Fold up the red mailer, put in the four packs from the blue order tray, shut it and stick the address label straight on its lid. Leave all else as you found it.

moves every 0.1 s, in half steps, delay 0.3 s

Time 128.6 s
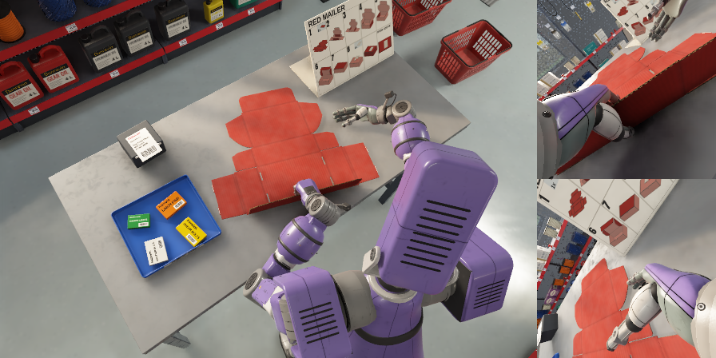C564 R583791454408526471492560579096t515488623i521606624m504606625r488607621e632755373 L551806382497600509530509405028t515462624i521398625m504440625r488444622e515790301

Lt502482492i500511503m500506497
Lt504472486i499518503m501509496
Lt503477488i499515502m501509496
Lt502481490m501512495r500502499
Lt502483491m500513494r500505499
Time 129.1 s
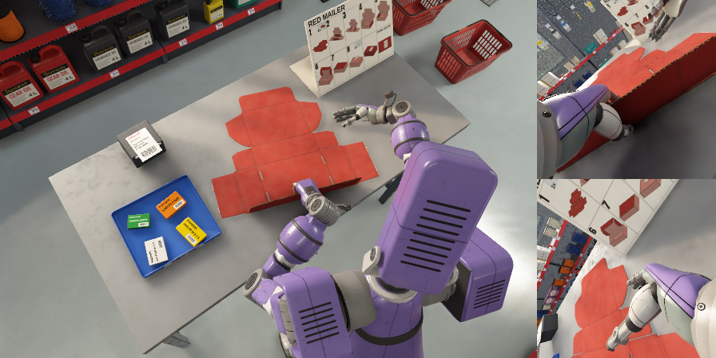C564 R583791454408526471492560579096t515488623i521606624m504606625r488607621e632755373 L551806382497600509530509405019t516456622i521402627m504442625r488427622e515790301

Li500501500m500514494
Lr500501500
Lr500497501
hold
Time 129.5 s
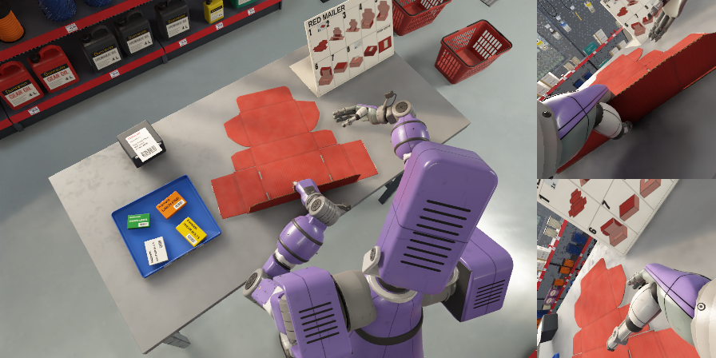C564 R583791454408526471492560579096t515487623i521606624m504606625r488607621e632755373 L551806382497600509530509405009t516452621i520417629m504440625r488426621e515790301

hold
hold
Lt502483491i500501500r500501499
hold
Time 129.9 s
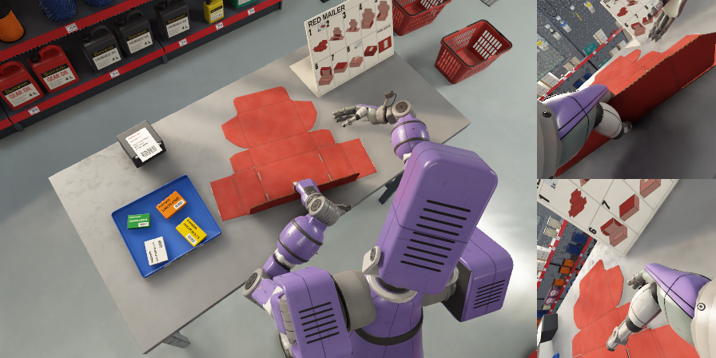C564 R583791454408526471492560579096t515488623i521606624m504606625r488607621e632755373 L551806382497600509530510405008t516452621i520417629m503440625r488426622e515790301

hold
Lr500502500
hold
Lr500501500
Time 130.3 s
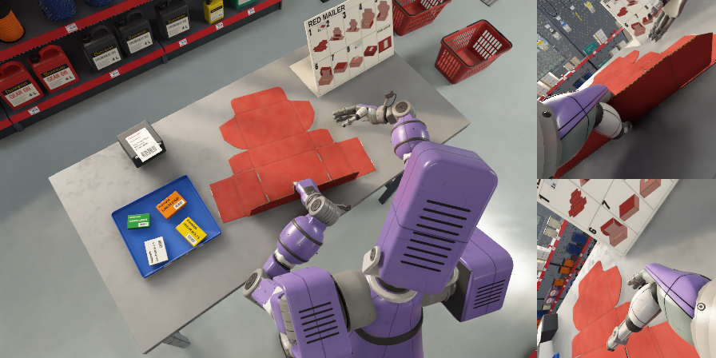C564 R583791454408526471492560579096t515488623i521606624m504606625r488607621e632755373 L551806382497600509530510405008t516452621i520418629m503440625r488426621e515790301

Lm502514493r500497500
hold
Lt501484492r500499500
Lr500504500
hold
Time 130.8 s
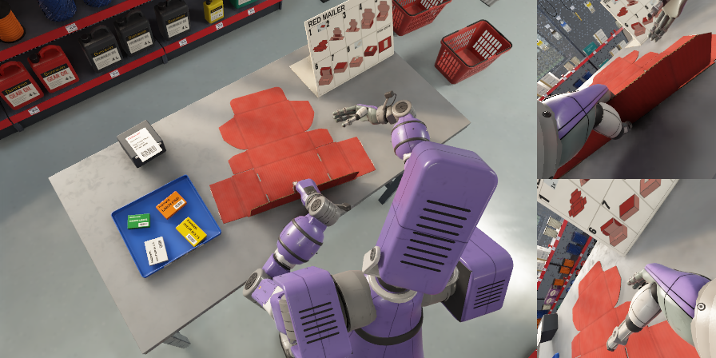C564 R583791454408526471492560579096t515488623i521606624m504606625r488607621e632755373 L551806382497600509530509405008t516452621i520418629m504440625r488426621e515790301

Lr500501500
Lr500496500
hold
hold
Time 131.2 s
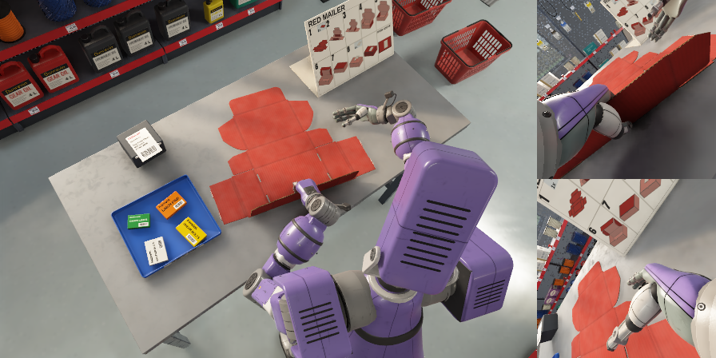C564 R583791454408526471492560579096t515487623i521606624m504606625r488607621e632755373 L551806382497600509530509405008t516452621i520418629m505440625r488429621e515790301

Lm500515493r500504500
hold
hold
Lt501485492r500497500
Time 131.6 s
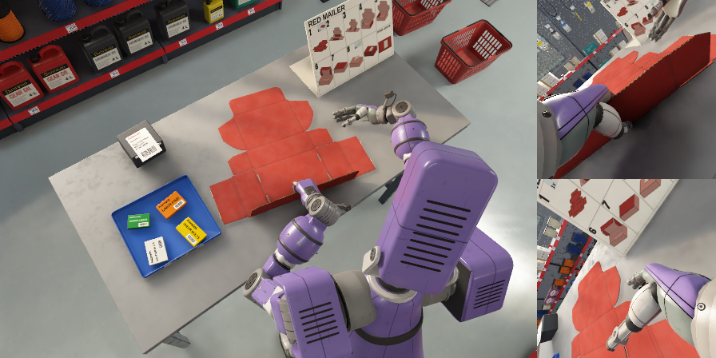C564 R583791454408526471492560579096t515488623i521606624m504606625r488607621e632755373 L551806382497600509530509405008t516452621i520418629m505440625r488425621e515790301

hold
hold
Lr500502500
hold
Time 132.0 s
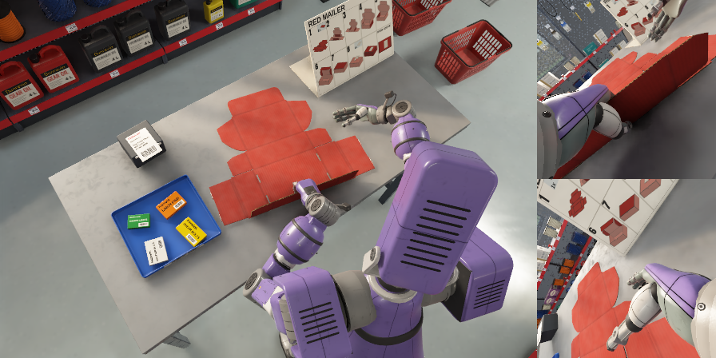C564 R583791454408526471492560579096t515488623i521606624m504606625r488607621e632755373 L551806382497600509530509405008t516452621i520418629m504441625r488427621e515790301

hold
Lr500498500
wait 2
Lt500486493r500502500
hold
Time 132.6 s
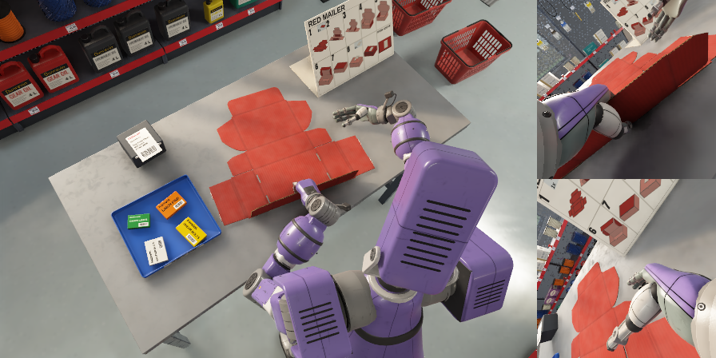C564 R583791454408526471492560579096t515488623i521606624m504606625r488607621e632755373 L551806382497600509530509405008t516452621i520418629m504441625r488428621e515790301

hold
Lm501516492r500498500
hold
hold
Lr500502500
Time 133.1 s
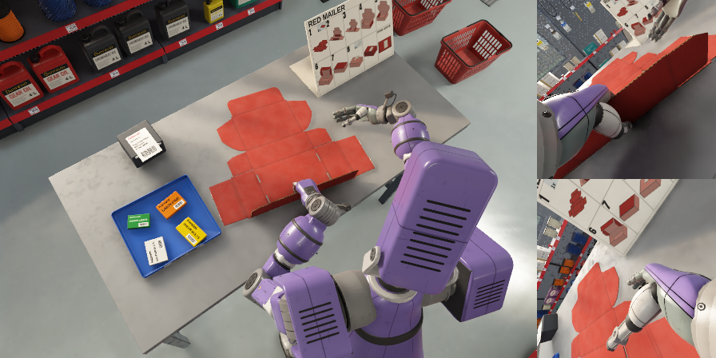C564 R583791454408526471492560579096t515487623i521606624m504606625r488607621e632755373 L551806382497600509530509405008t516452621i520418629m504441625r488428621e515790301

hold
hold
Lr500498500
hold
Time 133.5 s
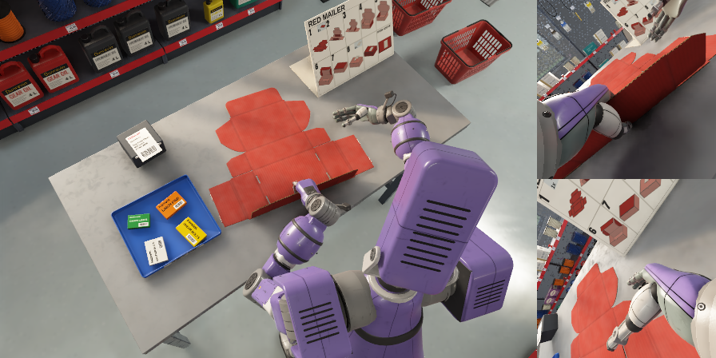C564 R583791454408526471492560579096t515487623i521606624m504606625r488607621e632755373 L551806382497600509530509405008t516452621i520418629m503441625r488426621e515790301

hold
Lr500502500
hold
hold
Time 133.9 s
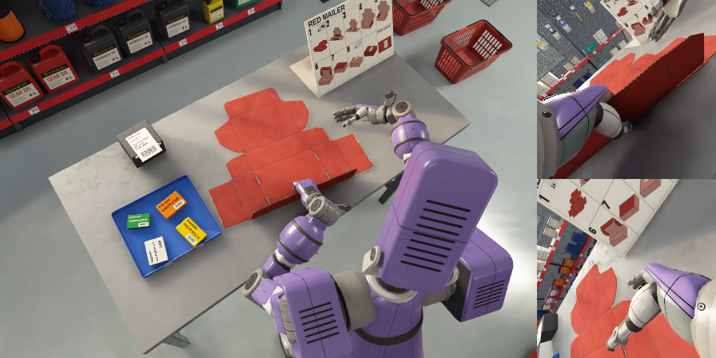C564 R583791454408526471492560579096t515488623i521606624m504606625r488607621e632755373 L551806382497600509530509405007t516452621i520418629m503441625r488426621e515790301

Lr500498500
hold
hold
Lr500502500
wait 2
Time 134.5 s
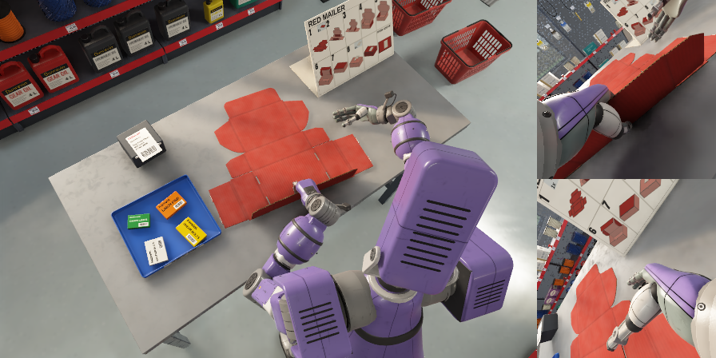C564 R583791454408526471492560579096t515487623i521606624m504606625r488607621e632755373 L551806382497600509530509405007t516452621i520418629m503441625r488426621e515790301

Lt500487493m502516491r500498500
hold
hold
Li500501500r500502500
hold
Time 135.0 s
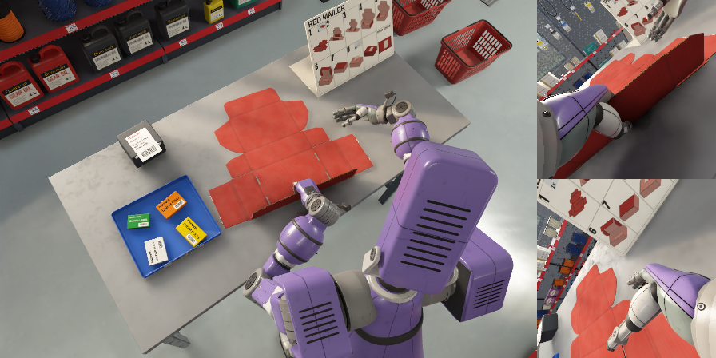C564 R583791454408526471492560579096t515487623i521606624m504606625r488607621e632755373 L551806382497600509530509405008t516452621i520418629m505441624r488427621e515790301

hold
Lt498486493r500498500
hold
hold
Lt498486494r500502500
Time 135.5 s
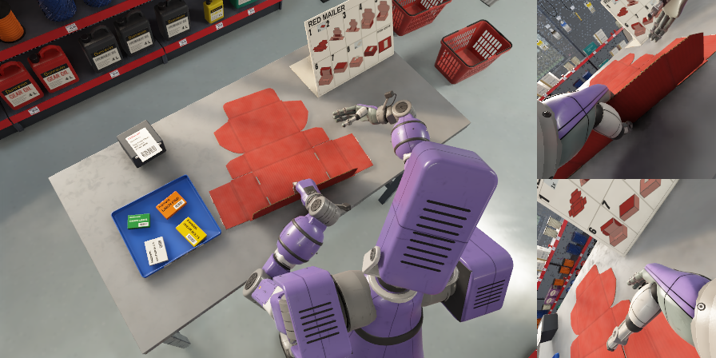C564 R583791454408526471492560579096t515488623i521606624m504606625r488607621e632755373 L551806382497600509530510405008t517452621i520418629m506442624r488428621e515790301

hold
hold
Li501500500r500498500
hold
hold
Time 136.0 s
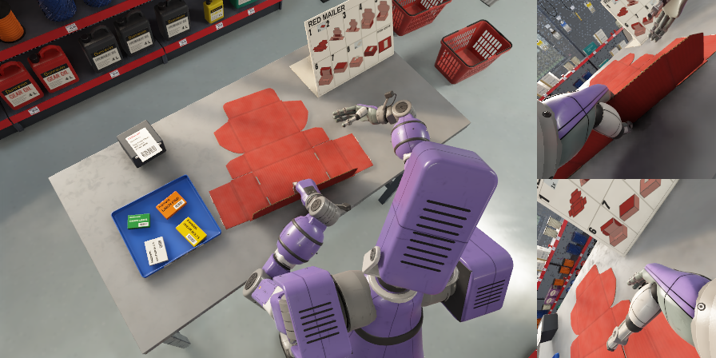C564 R583791454408526471492560579096t515488623i521606624m504606625r488607621e632755373 L551806382497600509530509405007t517452622i520419629m506442624r488428621e515790301

Lr500502500
hold
hold
Lr500498500
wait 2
Lt498487493r500502500
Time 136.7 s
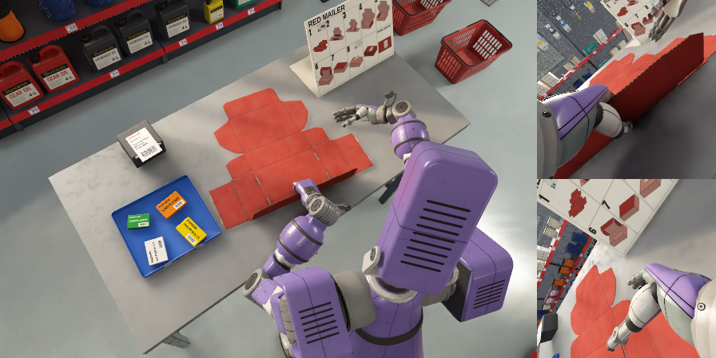C564 R583791454408526471492560579096t515488623i521606624m504606625r488607621e632755373 L551806382497600509530509405007t517452622i521418629m506442624r488428621e515790301

hold
hold
Lt498487494r500498500
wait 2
Lr500502500
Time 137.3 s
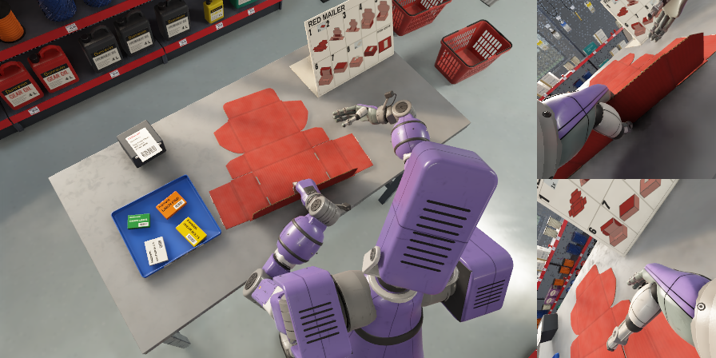C564 R583791454408526471492560579096t515487623i521606624m504606625r488607621e632755373 L551806382497600509530509405008t517452621i521419629m506442624r488428621e515790301

hold
hold
Lt499487494r500498500
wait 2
Lr500502500
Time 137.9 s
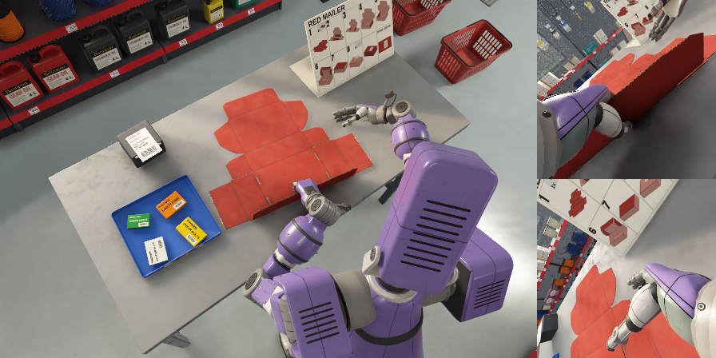C564 R583791454408526471492560579096t515488623i521606624m504606625r488607621e632755373 L551806382497600509530509405008t517452622i521419629m506442624r488428621e515790301

hold
hold
Lr500498500
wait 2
Lt499488494r500502500
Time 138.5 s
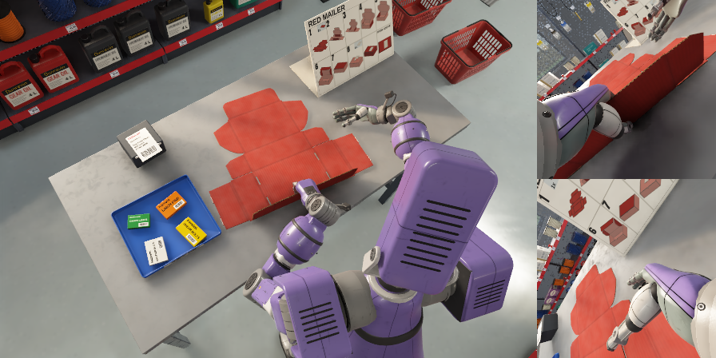C564 R583791454408526471492560579096t515488623i521606624m504606625r488607621e632755373 L551806382497600509530509405008t517452622i521419629m506442624r488428621e515790301

hold
hold
Lr500498500
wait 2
Lr500502500
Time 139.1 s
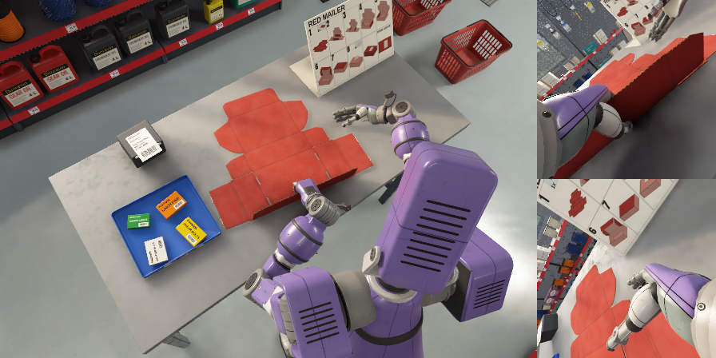C564 R583791454408526471492560579096t515487623i521606624m504606625r488607621e632755373 L551806382497600509530509405008t517453621i521419629m506442624r488428621e515790301

hold
hold
Lr500498500
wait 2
Lr500502500
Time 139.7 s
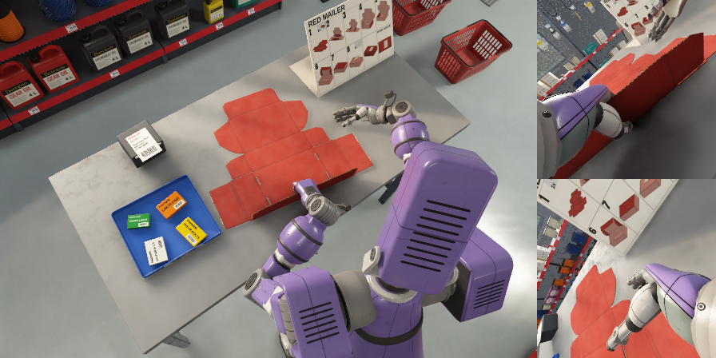C564 R583791454408526471492560579096t515487623i521606624m504606625r488607621e632755373 L551806382497600509530509405008t517453621i521419629m506442624r488428621e515790301

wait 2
Li501500500r500497500
hold
Li500499499r499507501
Li499504500r499513497
